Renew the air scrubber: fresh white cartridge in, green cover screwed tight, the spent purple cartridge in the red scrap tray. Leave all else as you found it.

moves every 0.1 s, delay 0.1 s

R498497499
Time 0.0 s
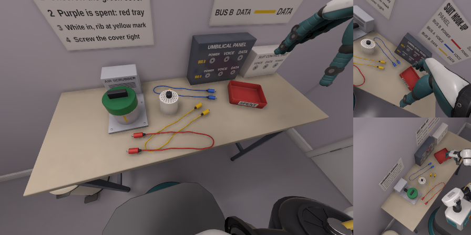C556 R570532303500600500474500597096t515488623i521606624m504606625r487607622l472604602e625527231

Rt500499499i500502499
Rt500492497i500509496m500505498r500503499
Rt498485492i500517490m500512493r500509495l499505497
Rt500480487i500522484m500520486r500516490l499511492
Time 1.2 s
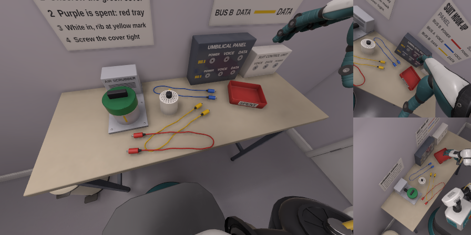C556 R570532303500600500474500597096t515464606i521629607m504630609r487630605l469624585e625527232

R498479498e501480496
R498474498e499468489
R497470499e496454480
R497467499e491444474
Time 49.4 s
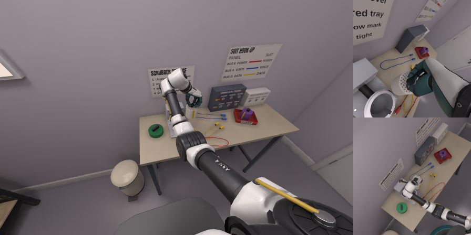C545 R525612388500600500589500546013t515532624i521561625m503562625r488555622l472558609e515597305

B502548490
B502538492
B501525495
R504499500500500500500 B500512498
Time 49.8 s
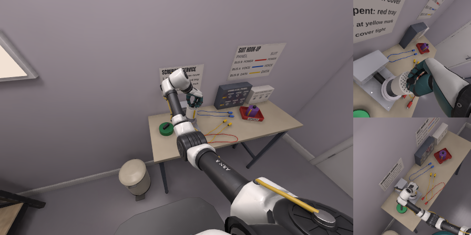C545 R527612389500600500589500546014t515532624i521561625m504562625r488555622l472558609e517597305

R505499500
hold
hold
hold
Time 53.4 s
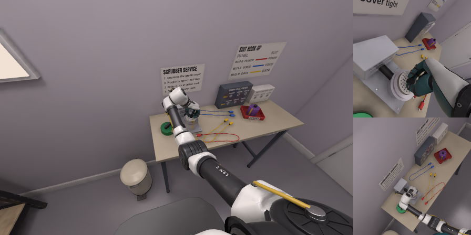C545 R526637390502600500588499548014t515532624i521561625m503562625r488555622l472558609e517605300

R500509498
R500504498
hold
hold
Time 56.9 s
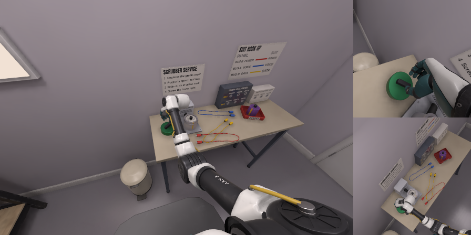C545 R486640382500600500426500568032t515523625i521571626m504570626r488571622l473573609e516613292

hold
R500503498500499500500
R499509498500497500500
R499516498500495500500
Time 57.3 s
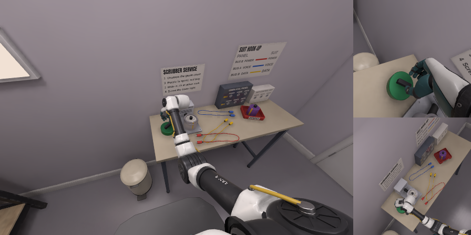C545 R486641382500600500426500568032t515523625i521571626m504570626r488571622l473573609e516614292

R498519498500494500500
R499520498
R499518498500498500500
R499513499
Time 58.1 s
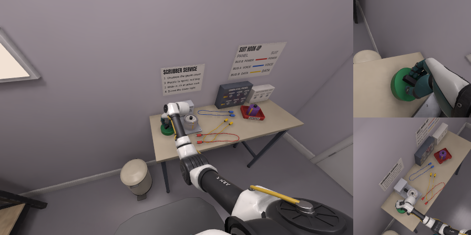C545 R485653381500600500422500562032t515523625i521571626m504570626r488571622l473573609e518615291

Rt500506500i500494500m500494500r500495500l500495500
hold
Rt500506500i500494500m500494500r500495500l500495500
Rt500505500i500494500m500494500r500495500l500495500
Rt500505500i500494500m500494500r500495500l500495500
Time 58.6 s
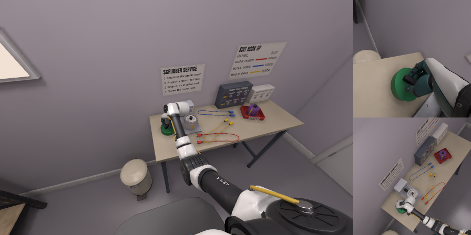C545 R485653381500600500422500562022t515528625i521565626m504565626r488567622l472568609e518615291

Rt500505500i500494500m500494500r500495500l500495500
Rt500505500i500495500m500499500r500495500l500495500
Rt501511497i499494498m500497498r500492500l500493500
Rt502522491i499489495m500494496
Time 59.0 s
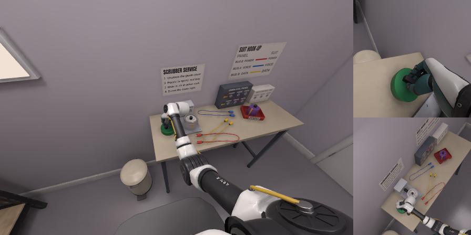C545 R485653381500600500422500562013t515532625i521560626m504560626r488560622l472561609e518615291

Rt503530486i499484493m500491496r500495498
Rr500494498
Ri499482493m500492497l500499500
Rr501496498
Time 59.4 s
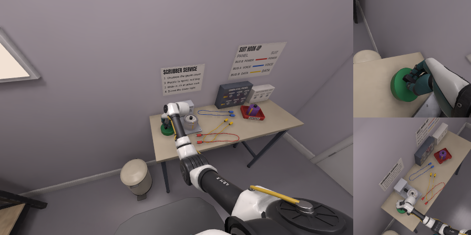C545 R485653381500600500422500562010t517534624i521560626m504559625r487557622l472556609e518615291

Rr501495498l500499500
hold
Rt500528488r501496499
R499494499
R499488499
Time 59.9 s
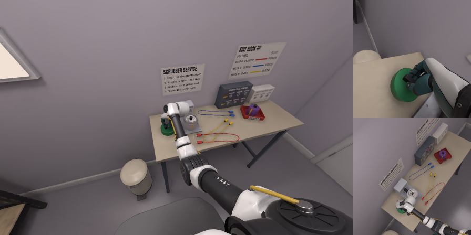C545 R485653381500600500422500562010t517534624i521560626m503558625r487556622l472555609e518615291

R499476499
R499462499
R501448499
R503442499500501500500
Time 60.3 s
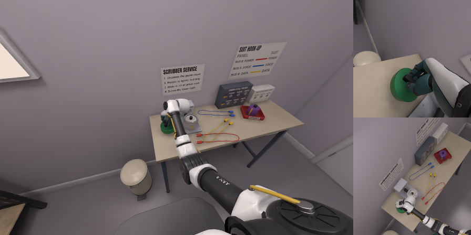C545 R485646381500600500422500562010t517534624i521560626m503558625r488556622l472555609e518614292

R513446502500505500500
R527458505500510499500
R544474507500514499500t499528488m501493497r500495498
R556488509499518500500
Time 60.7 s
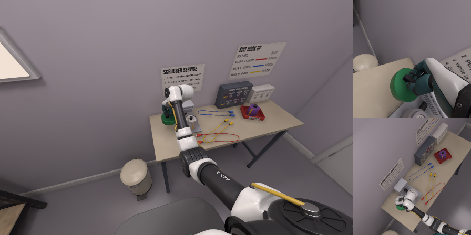C545 R489627382500600501424499565010t517534624i521560626m503558625r488556622l472555609e519610296

R560496510499520500500
R555499510500519500500
R545498508501516500500
R537498506500513500500
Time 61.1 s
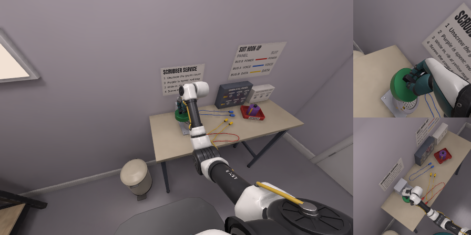C545 R513623386500600500445500583010t516534624i521560626m504558625r487556622l472555609e532613298

R525499504500509499500
R515501502500505499500
R506502500t498528488r501494497
R502500499
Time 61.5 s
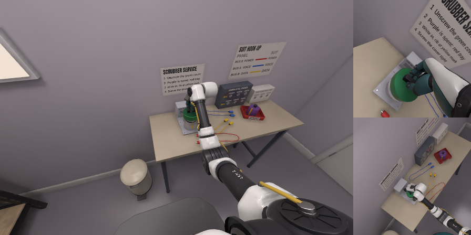C545 R524624389500600500457500590010t516534624i521560626m504558625r487556622l472555609e539613298

hold
hold
hold
R499503499501500500500
R499508500502500500500
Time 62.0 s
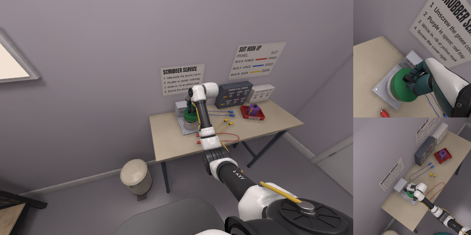C545 R525625389500600500457500590010t516534624i521560626m504558625r487556622l472555609e540614298

R498512499502500500500
R498511499
R499510499501500500500
R499508499501501500500
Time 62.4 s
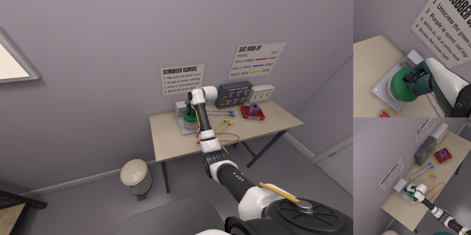C545 R525629389500600502457498590010t516534624i521560626m504558625r487556622l472555609e540616296

R499505499501502500500
R499501499500505499500
R500500500500514499500t497528488m500494498
R500501500500523500500
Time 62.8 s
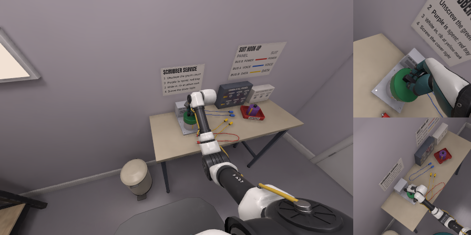C545 R525632389500600503459497591010t516534624i521559626m504558625r487556622l472555609e540617295

R500501500500530500500
R500501501500536500500
R501501501500546499500
R501501501500554499500
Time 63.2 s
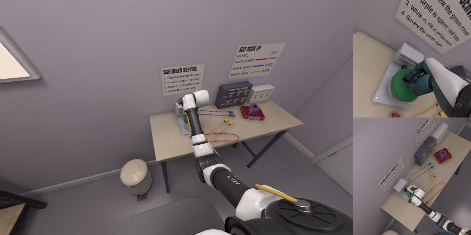C545 R525632390501600502497498600010t515534624i521559626m504558625r487557622l472555609e532618293

R501500501500552499500
R501500500500543499500t498523491i499486495m501495498r501495498
R501500499500529499500t499509497i499495498m500498499r500498499
R501499498500517499500t500499500i500501500m500501500r500501500l500501500
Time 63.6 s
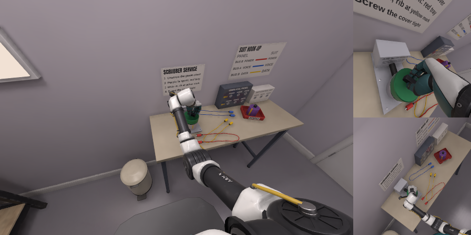C545 R526632391502600501559498581010t515533624i521559626m504558625r487557622l472555609e521612296

R500499498t500498500i500503500m500503500r500503500l500503500
R500499498500503500500t500496500i500505500m500505500r500504500l500506500
Rt500490500i500512500m500512500r500511500l500515500
Ri500509500m500510500r500510499l500511500
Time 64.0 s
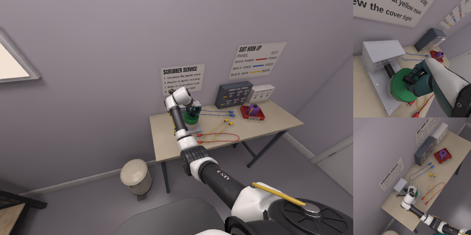C545 R526632390503600501570498571016t515530624i521562625m504561625r487560622l472558609e519610297

Rt500495500m500506500r500508499l500509500
Rl500505500
R499496502t500499500i500502500m500502500r500504500l500506500
R500495509499500502500
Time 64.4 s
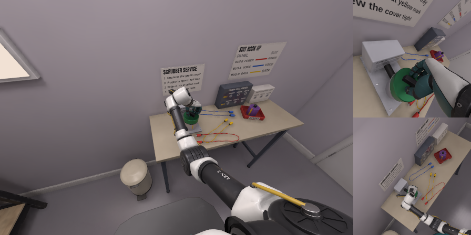C545 R526632391503600501571498571033t515522624i521570625m504571626r487570621l472571609e519610297

R501494516499500503500t500496500i500504500m500504500r500505500l500505500
R501496519t500497500
R504497519t500495500i500505500m500505500r500504500l500505500
R511498519r500503500
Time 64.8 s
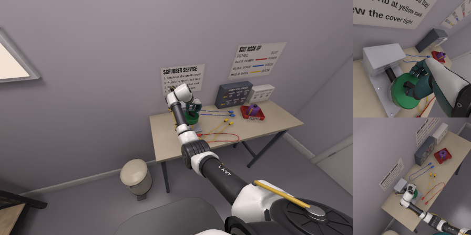C545 R526631396500600499571501571043t514516625i521574626m504574626r487576621l472577609e520605302

R519498516t502499500i500505500m500505500r500504500l501505500
R525499509
R527498499t500499500i500505500m500505500r500505500l500504500
R525498488t499500499
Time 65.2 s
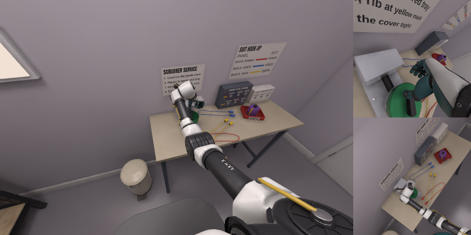C545 R531631402500600499571501571053t516511625i521579626m504579626r487579621l472582609e524600306

R518498480t497497499i500505500m500505500r500505500l500502500
R508499476t496497499m500503500l500502500
R498499476t495493500i500505500m500504500r500505500l500504500
R489500478t495493500
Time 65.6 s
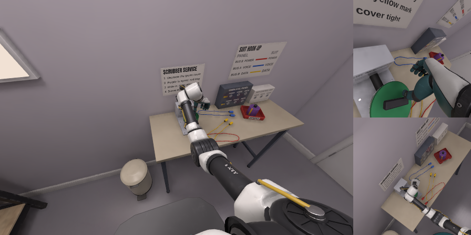C545 R540631397500600500571500571059t518510624i521585626m504585626r487585621l472586609e528607302

R481499485t496490500i500504500m500505500r500505500l501502500
R476499494t498490500l500503499
R476499503t500488499i500504500m500505500r500504500l500505498
R479499513t502491499
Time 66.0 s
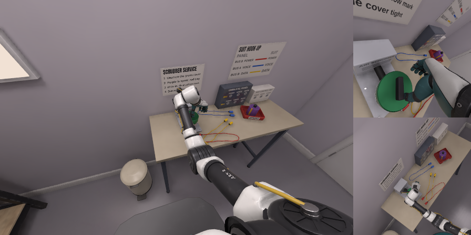C545 R534632391500600500571500571071t511503624i521589626m504590626r487590621l473590609e524611298

R485498521t504491499i500505500m500504500r500505500l500505498
R494498526t505494500m500503500
R505498525t506495500i500505500m500505500r500505500l500505498
R515498522
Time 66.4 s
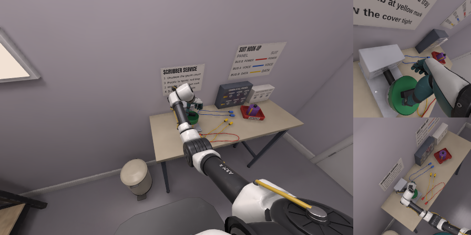C545 R528632399500600499570501571088t512491623i522594626m504594626r487595621l472595607e521603304

R522498516t505500501i499504500m500505500r500504500l500504498
R526498508t503503502
R526499498t501503501i500504500m500505500r501505500l500504498
R524499489t499505502
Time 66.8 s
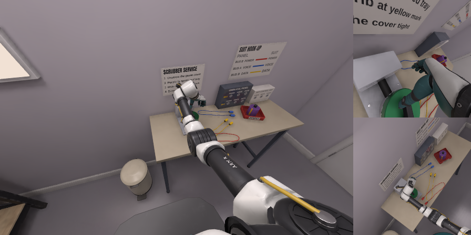C545 R536632406500600499571501571096t519485622i521600626m504600626r487600621l473599605e526597309

R517499481501499500500t497502501i500504499m500504500r500505500l499504498
R508499477500497499500t495502500
R497500476500496499500t492496499i500504499m500504499r500504499l500504498
R487500480500495500500t491495498i500503499
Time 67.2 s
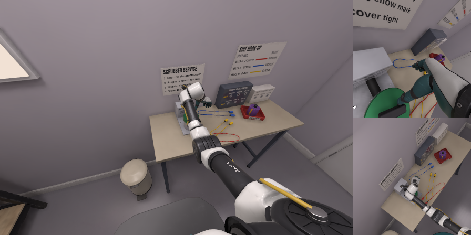C545 R543632400500600500570500571096t522490624i521604625m504604626r487606621l472603603e530605304

R480501487500495500500t492489495i500505498m501505498r500505498l500504497
R478501496499495500500t495488494i500504498
R481500502499496500500t499487492i500505497m500505497r500504498l499506496
R485499505500496500500t502489493m500503498l499505496
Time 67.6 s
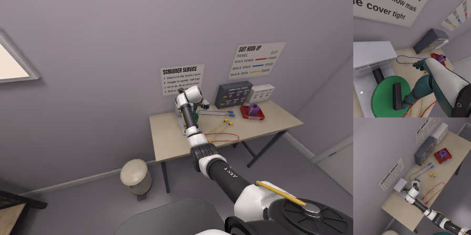C545 R537633395500600500565500576096t510484621i521608623m504609624r487610620l472605602e527610300

R487499501501496500500t503490495i500505497l500503498
R486499491500496500500t505491495l500501499
R484498483500497500500
R481497479t504503502
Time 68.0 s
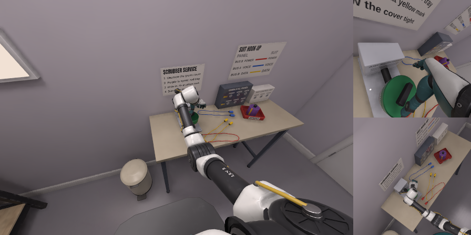C545 R532634396500600500561500580096t511472614i521608623m504612622r488613618l472609599e525609299

R482500482t503509506
R489506490t503510506
R497512496t503507504
R501514499t500504501
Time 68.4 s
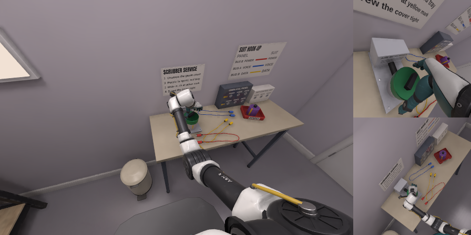C545 R526634390500600500560500580096t515476617i521608623m504612622r488613618l472610598e521613295

R501511499
R499505499t498501500
R499501498t499500500i500504497
Ri501505496
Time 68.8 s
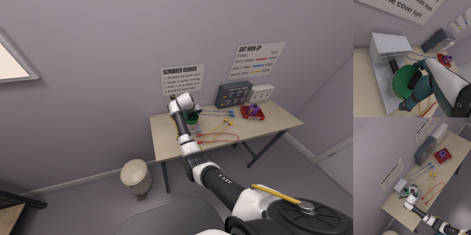C545 R526639390500600500560500580096t516482620i521609623m504612622r488613618l472610598e521614293

Ri501505495
Rt500503502i501496501m500495503r500495503l500495503
Rt500511505i500490505m500488504r500488503l500490506
Ri500492505m500488503r500488503
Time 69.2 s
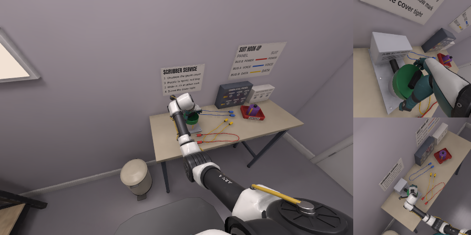C545 R526640389500600500560500580096t515482620i522612620m504611623r488612619l472609599e521614293

Rt500509503i499491503m500496501r500496501
Rt500502500i499499500m500499500r500499500l500499501
Rt500511502i499495501m500497500
Rt500520504i500491503m500493501
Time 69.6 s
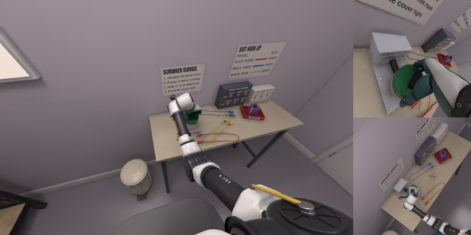C545 R526640390500600500560500580096t515488623i521606624m504605625r488602622l472600604e521614293

Rt500523504i500489503m500492501
R499498499500502500500t500523504i500487504m500487501r500499500
R499499500500516500500t500525504i499484504r500496500l501497502
R500500500500533500500
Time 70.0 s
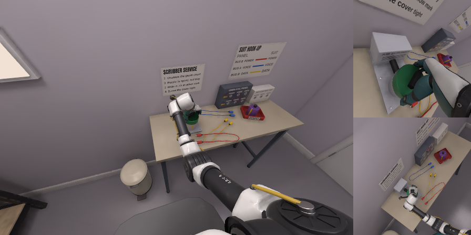C545 R526640390500600500560500580096t515491624i521606624m504605625r488601621l472600604e521614294

R499500500500544500500t502526504m500488500
R499500499500546500500r500497501
R500500498500540499500
R500499498500530499500t508526505i499487504
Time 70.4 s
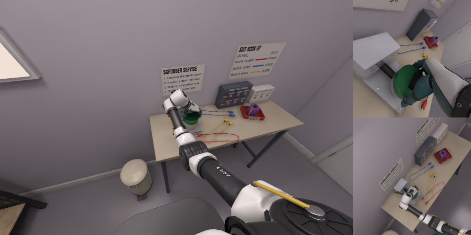C545 R526640390499600500592501540096t511489623i522605624m505604625r488599621l473596607e517604301

R500500498500522500500t515526505i497487503
R500500498500516500500t519527506m498489501r500498500
R499501496499510500500t511526505i495487503
Rt506526505i495489503
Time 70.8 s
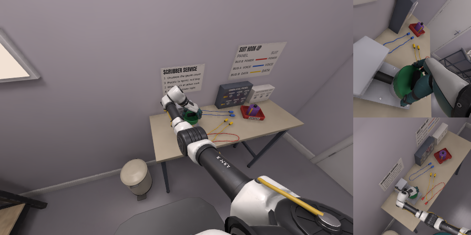C545 R526639391500600501599500511096t515490624i524603625m505604625r487600622l473596607e515592308

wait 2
R500502494
Rt503514504i497493502m499493501r500497501
Rt500501500i500499500m500499500r500499500l500501500
Rt500498499i500502499m500502500r500502500l500502499
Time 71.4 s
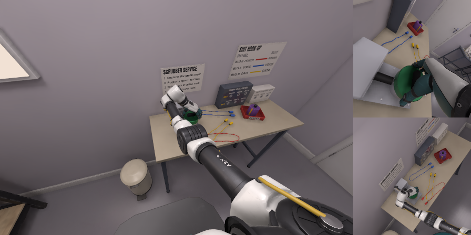C545 R526639391499600501600501509096t516489623i524605625m505604625r487601621l473596607e515591308

Rt500497499i499504498m500504499r500504500l500503498
Rt500495498i498510495m500509496r500513497l500509495
Rt499492496i496507495m500507497l500511494
Rt499495497i496508494m499504498r500507497l499510494
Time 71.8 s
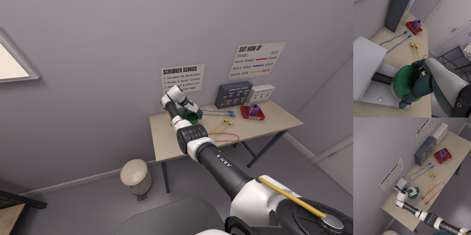C545 R526639390500600500600500507096t516484621i526608623m505609624r487606621l473600604e515591309

Rt499499499i496503496m499500500
Rt499502501i498500500
Rl499503498
R500495499t500501500i500497502
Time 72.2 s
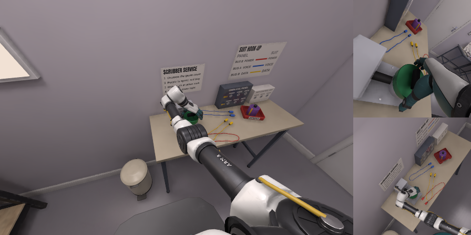C545 R526640390500600500600500506096t515481620i521614618m504613622r487613618l472608600e515591309

R499489498500498500500
R499479498500494500500l500500499
R499468498500491500500l500499500
R500458497500488500500
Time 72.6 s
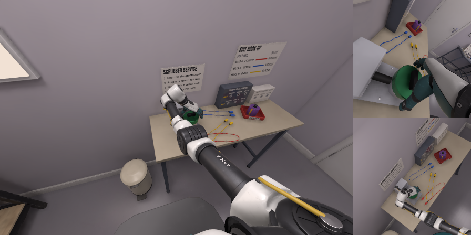C545 R526637390500600500600500509096t515482620i521612620m504612622r487613618l472610598e515592308

R500453495500485500500
R501456493500485500500
R501461494500486500500
R501471494500489499500
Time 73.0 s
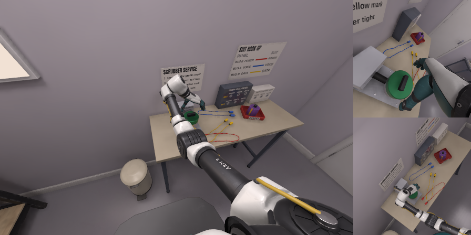C545 R526620389499600500596501528096t515482620i521612620m504612622r487613618l472610598e515596306

R500480496500493499500
R500488497500496500500
hold
hold
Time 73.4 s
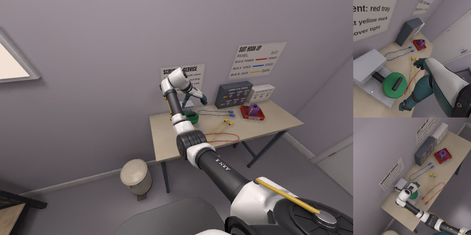C545 R527611387500600500592500539096t515482620i521612620m504612622r487613618l472610598e515596306

hold
hold
hold
hold
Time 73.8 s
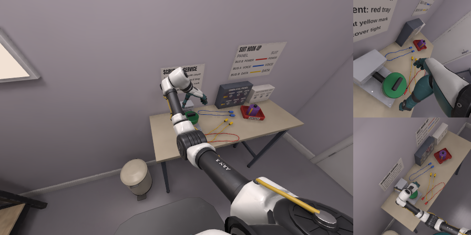C545 R527611387500600500592500539096t515482620i521612620m504612622r487613618l472610598e515596305

hold
hold
hold
hold
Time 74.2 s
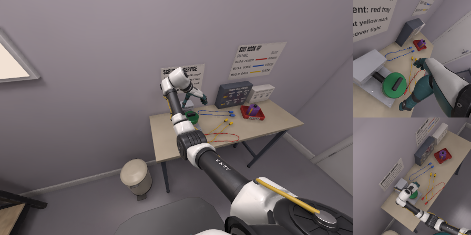C545 R527611387500600500592500539096t515482620i521612620m504612622r487613618l472610598e515596305

done
